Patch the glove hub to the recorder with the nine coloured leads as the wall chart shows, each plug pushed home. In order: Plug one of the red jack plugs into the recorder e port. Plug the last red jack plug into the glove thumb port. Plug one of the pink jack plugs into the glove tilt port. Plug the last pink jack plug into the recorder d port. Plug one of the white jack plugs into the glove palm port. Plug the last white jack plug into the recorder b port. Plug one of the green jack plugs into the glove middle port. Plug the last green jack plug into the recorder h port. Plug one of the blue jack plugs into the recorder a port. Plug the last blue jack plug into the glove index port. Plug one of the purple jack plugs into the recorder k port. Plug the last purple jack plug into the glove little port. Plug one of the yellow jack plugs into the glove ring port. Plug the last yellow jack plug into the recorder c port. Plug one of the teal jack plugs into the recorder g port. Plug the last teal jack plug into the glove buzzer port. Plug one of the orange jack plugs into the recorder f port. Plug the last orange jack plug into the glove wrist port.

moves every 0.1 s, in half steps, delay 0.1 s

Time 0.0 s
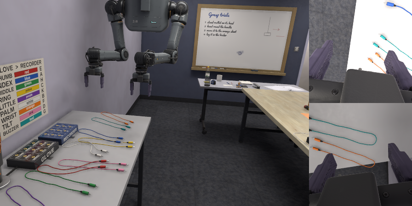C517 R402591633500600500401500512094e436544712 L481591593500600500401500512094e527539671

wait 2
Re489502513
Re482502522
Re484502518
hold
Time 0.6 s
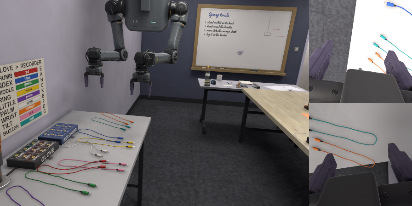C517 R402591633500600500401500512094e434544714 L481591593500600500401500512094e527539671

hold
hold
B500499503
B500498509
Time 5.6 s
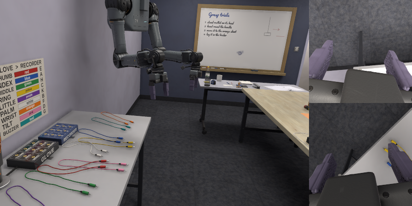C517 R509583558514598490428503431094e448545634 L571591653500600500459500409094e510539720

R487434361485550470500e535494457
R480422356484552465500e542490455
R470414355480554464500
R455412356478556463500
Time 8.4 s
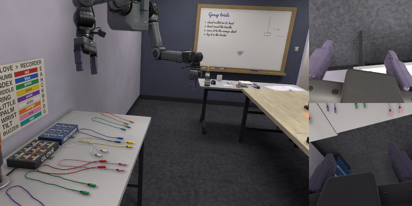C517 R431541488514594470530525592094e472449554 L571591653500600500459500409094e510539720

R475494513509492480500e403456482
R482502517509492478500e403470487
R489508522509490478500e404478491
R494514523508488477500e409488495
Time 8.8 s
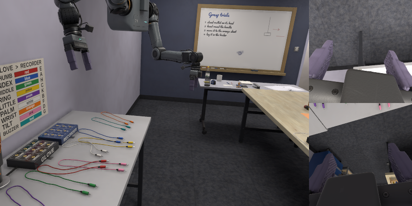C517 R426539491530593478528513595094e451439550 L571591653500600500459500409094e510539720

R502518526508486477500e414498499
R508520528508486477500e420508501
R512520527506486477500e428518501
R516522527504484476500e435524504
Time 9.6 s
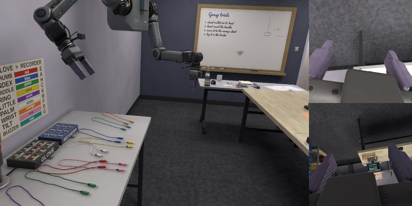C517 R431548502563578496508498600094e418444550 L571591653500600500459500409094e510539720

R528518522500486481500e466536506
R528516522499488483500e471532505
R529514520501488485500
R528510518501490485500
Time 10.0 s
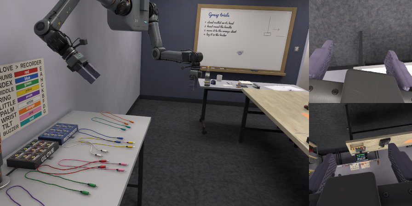C517 R437552508573568503497498600094e410451551 L571591653500600500459500409094e510539720

R524510516498492487500
R521508513497492489500
R518506510499494491500
R514506509500496494500
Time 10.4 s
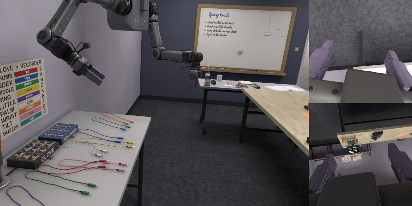C517 R443554511579560509490499599094e407457552 L571591653500600500459500409094e510539720

R511504506499496496500
R508502503
hold
hold
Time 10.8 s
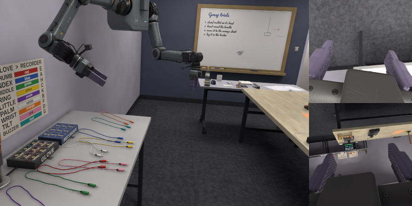C517 R445555512581558510487500599094e406459552 L571591653500600500459500409094e510539720

hold
hold
R500506500e495506503 L500506500e500508500
R500512500e495514503 L500514500e500516500
R499520502e497522501 L500520500e500522500
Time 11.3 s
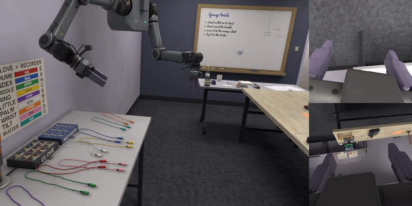C517 R445556512581557510487500599094e406460553 L571592653500600500459500409094e510539720

R500526500e500528500 L500526500e500528500
R500534500e500536500 L500534500e500536500
R500542500e500544500 L500540500e500540500
R500546500e497548501 L500546500e500540500
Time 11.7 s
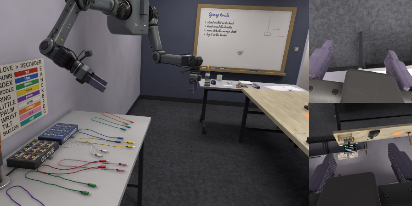C517 R445563513581558511487500599094e406466553 L571599653500600500459500409094e510546720

R500550500e497550501 L500550500e500540500
R500546500e497548501 L500548500e500540500
R500540500e500542500 L500542500e500540500
R500538500e500540500 L500538500e500540500
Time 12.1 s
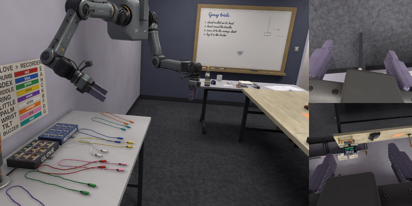C517 R445573513581557511487500599094e405476553 L571610653500600500459500409094e510555720

R500540500e500540500 L500538500e500540500
R500540500e500542500 L500540500e500540500
R500542500e498542499 L500542500e500540500
R500540500e498540499 L500540500e500540500
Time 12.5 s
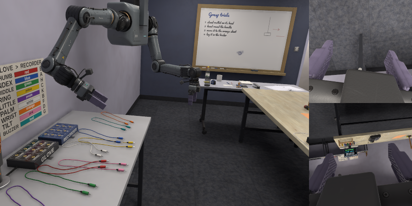C517 R445583512581558510487500599094e406485553 L571618653500600500459500409094e510563720

R500536500e500538500 L500538500e500540500
R500540500e500542500 L500540500e500540500
R500540500e500542500 L500540500e500540500
R499538502e500540500 L500538500e500540500
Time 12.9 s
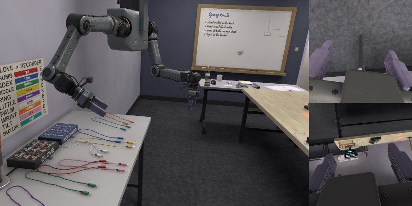C517 R445592512581558510487500599094e405494553 L571627653500600500459500409094e510572720

R500536500e500538500 L500538500e500540500
R500542500e500542500 L500540500e500540500
R500542500e500542500 L500540500e500540500
R500538500e500540500 L500540500e500540500
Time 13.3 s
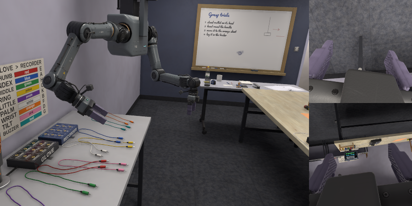C517 R445600513581558510487500599094e406503553 L571636653500600500459500409094e510581720

R502538501e498542499 L500540500e500540500
R500540500e498542499 L500540500e500540500
R500542500e498542499 L500540500e500540500
R500538500e500540500 L500538500e500540500
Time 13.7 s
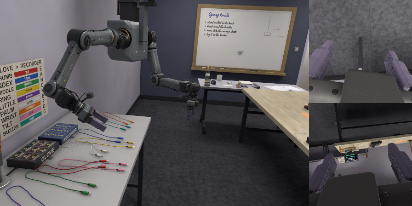C517 R445609512581557510487500599094e405512553 L571645653500600500459500409094e510590720

R500538500e500540500 L500538500e500540500
R500540500e500542500 L500540500e500540500
R500540500e500542500 L500540500e500540500
R500540500e498542499 L500542500e500540500
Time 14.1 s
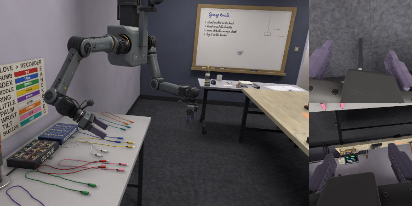C517 R445618513581558511487500599094e406521553 L571654653500600500459500409094e510599720

R500538500e500540500 L500538500e500540500
R500540500e500542500 L500540500e500540500
R500538500e500540500 L500540500e500540500
R500540500e500540500 L500540500e500540500
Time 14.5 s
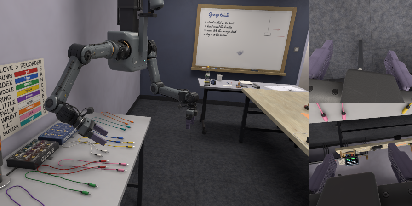C517 R445626512581558510487500599094e406530553 L571662653500600500459500409094e510608720

R500540500e500542500 L500538500e500540500
R500536500e500538500 L500536500e500540500
R500530500e500532500 L500530500e500540500
R500522500e503526499 L500524500e500534500
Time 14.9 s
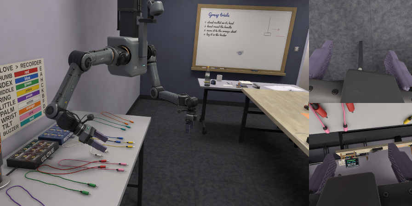C517 R445635513581557510487500599094e406538553 L571671653500600500459500409094e510617720

R500516500 L500516500e500522500
L500508500
hold
R500502500
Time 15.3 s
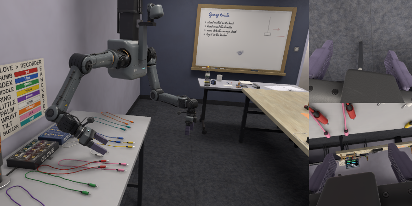C517 R445638513581558510487500599094e406542553 L571674653500600500459500409094e510622720

hold
hold
R500502500
R496508499
R492518499500500500491
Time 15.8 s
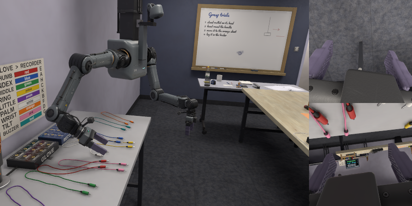C517 R445638513581558510487500599094e406542553 L571674653500600500459500409094e510622720

R489528501
R490534499501500498482
R494528500
R497518501
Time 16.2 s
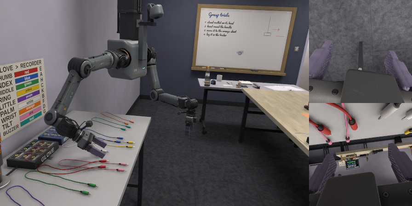C517 R443643512581557511487500599093e404549554 L571674653500600500459500409094e510622720

R498508499
hold
hold
hold
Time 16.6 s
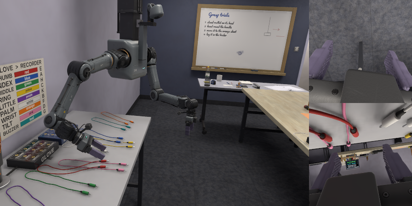C517 R443646512582557511487500599076e403552554 L571674653500600500459500409094e510622720

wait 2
R501500498500500500460
R500500500500500500460
R500500500500500500460
hold
R500500500500500500463
hold
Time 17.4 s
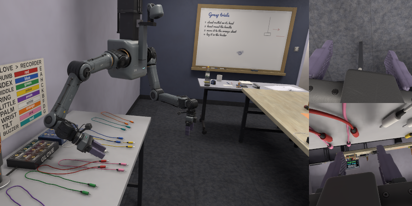C517 R443646512582557511487500599049e403552554 L571674653500600500459500409094e510622720

hold
hold
R501506498
R501514498
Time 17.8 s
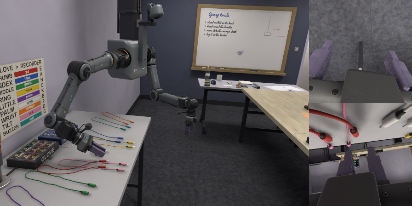C517 R443646512582557511487500599026e403551554 L571674653500600500459500409094e510622720

R499524497
R499532497 L500500500
R499530497
R499520497
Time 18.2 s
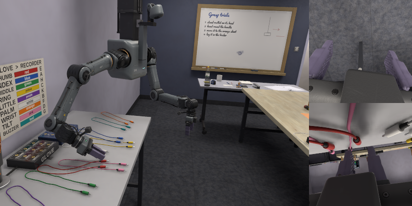C517 R442651512582557511487500599026e402557556 L571674653500600500459500409094e510622720

R499510497e494502506
R501504498
hold
hold
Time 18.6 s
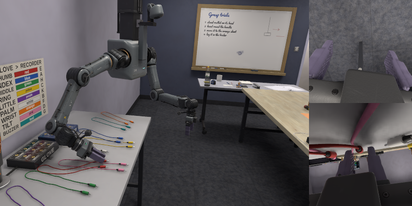C517 R442654511581557511487500599026e400560557 L571674653500600500459500409094e510622720

R500500500499500502474
hold
hold
hold
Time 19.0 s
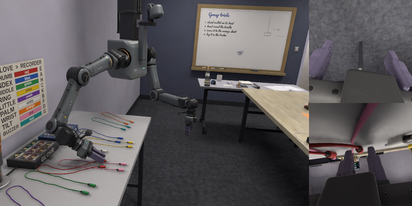C517 R442653511581558510487500599026e401559557 L571674653500600500459500409094e510622720

hold
hold
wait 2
R497486501499500502500
R494470504499500508500
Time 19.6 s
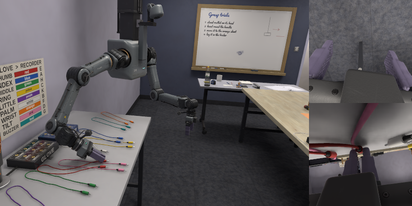C517 R442654511581558510487500599010e401559557 L571674653500600500459500409094e510622720

R481448513497500520500
R466432527496500530500
R453428539496498537500
R445432551496498537500e592378495
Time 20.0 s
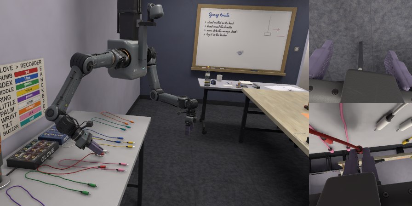C517 R438643515572569508488501599010e410537551 L571674653500600500459500409094e510622720

R436440559496498537500
R429446561496498539500
R427452562497500539500
R425458566498500537500
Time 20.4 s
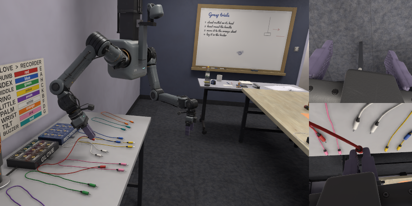C517 R424629527549587506487501599010e431514552 L571674653500600500459500409094e510622720

R422462569496498539500
R422466569496498539500
R420472570497498539500e559490513
R417476571497500539500e552502509
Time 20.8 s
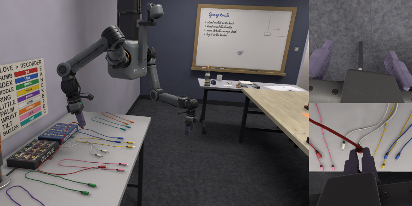C517 R407620541522597502487501599010e449508555 L571674653500600500459500409094e510622720

R417480571496500539500e543514504
R417488573496500539500e530522497
R417496573496500539500
R417504571496500539500
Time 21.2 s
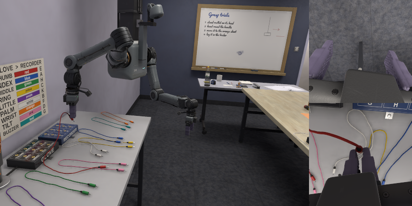C517 R389616557493600498486501599010e458510556 L571674653500600500459500409094e510622720

R418518570496500539500
R421532566496500539500
R432550559496500539500
R444566547496500537500
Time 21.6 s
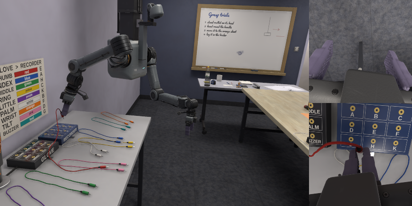C517 R373619570468595495486501599010e457519552 L571674653500600500459500409094e510622720

R465572530496500530500
R480566515497500522500e482546490
R494550504498500512500e481524494
R501532498e484514497
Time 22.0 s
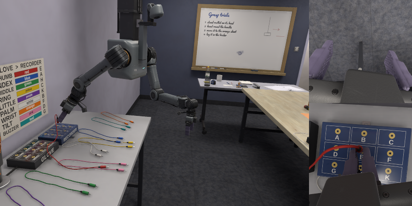C517 R362634580444583492486500599010e452531548 L571674653500600500459500409094e510622720

R503516497e492510499
R501506498
hold
hold
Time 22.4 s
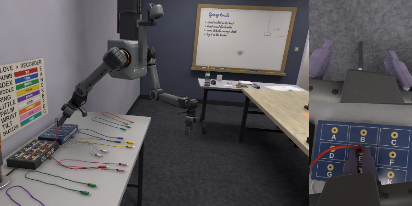C517 R362638580443582492486500599010e450533548 L571674653500600500459500409094e510622720

R502506501
R502510501
R502512501
R500512500
R500510500
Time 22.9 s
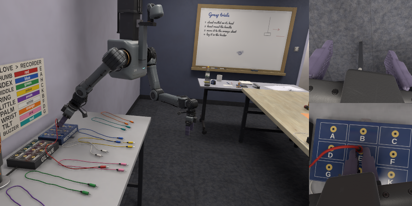C517 R362640580443582492486500599010e449534548 L571674653500600500459500409094e510622720

R500510500
R500506500
hold
hold
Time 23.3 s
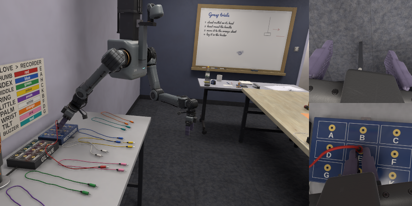C517 R362642580443582492486500599010e448535547 L571674653500600500459500409094e510622720

R500508500
R502514501
R504516501499500497500
R508514503
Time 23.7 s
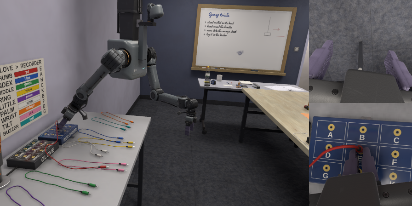C517 R362643580443581492485500599010e447536547 L571674653500600500459500409094e510622720

R511518504500502494500
R513520504
R511520504
hold
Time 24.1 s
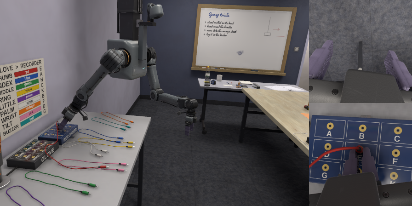C517 R362644580443582491486501599011e446536547 L570674653500600500459500409094e510622720

hold
hold
hold
R508508503
R504506501501500498512
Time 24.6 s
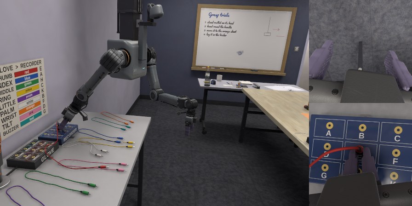C517 R362645580443582491486501599011e446536547 L570674653500600500459500409094e510622720

hold
hold
R504504501
R499498502
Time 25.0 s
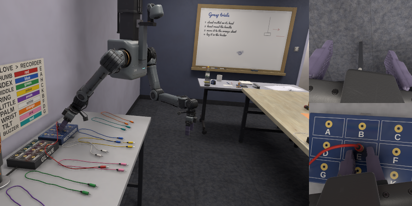C517 R363645580443582491486501599023e446536547 L571674653500600500459500409094e510622720

R502484501
R505466497
R513440492
R523420489
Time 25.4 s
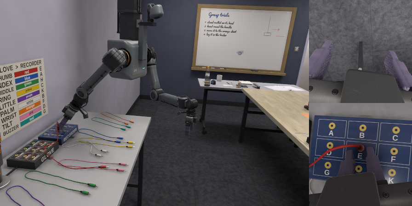C517 R364640580444582492486500599023e449534547 L571674653500600500459500409094e510622720

R537418478501500490500e559430526
R547424465503500478503e542416531
R556436451504500470500e533418534
R566448440506500464504
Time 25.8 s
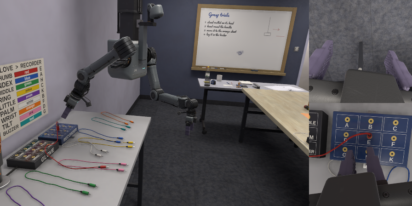C517 R373622574453588493486501599023e462520553 L571674653500600500459500409094e510622720

R573466432506500462500
R575478428504500461500
R576490424505500460500
R575500422507500460503
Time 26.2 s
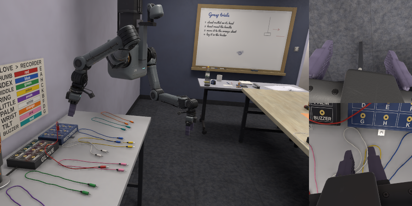C517 R389615559480598496486501599027e466506560 L571674653500600500459500409094e510622720

R573510421506500462500e452474499
R575516422504502461500
R572520423504502461500
R571524425504500461500
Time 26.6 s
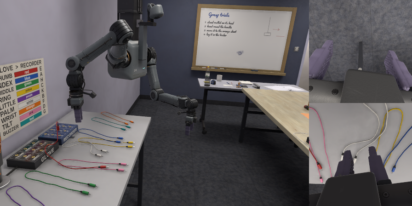C517 R406617541509600501487500599030e456501560 L571674653500600500459500409094e510622720

R570528424504500461500
R570532424504500461503
R567536425504500461500
R564540427503500461500e399560479
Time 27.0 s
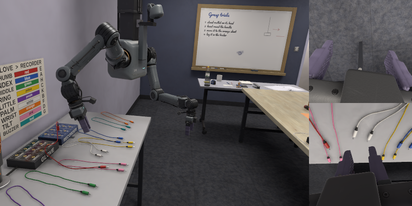C517 R421623525537593505487500599030e439505556 L571674653500600500459500409094e510622720

R564544429503502461500e398576483
R564546429504502461500
R561552432504502461500
R557556437503502461500
